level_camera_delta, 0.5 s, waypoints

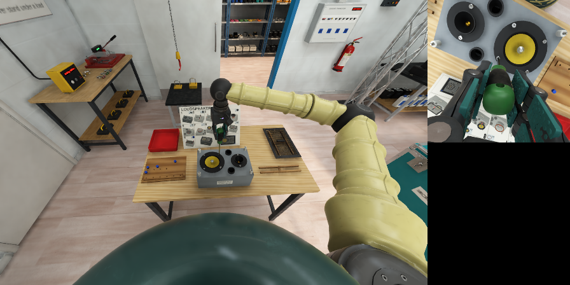R 30 504 514, 1 100 0, -98 1 -20, 31. Base. Head -5 48. Camera 821, 0 74 67, 100 0 0

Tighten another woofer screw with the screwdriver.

R499502502500606499469 B500500500 E500500
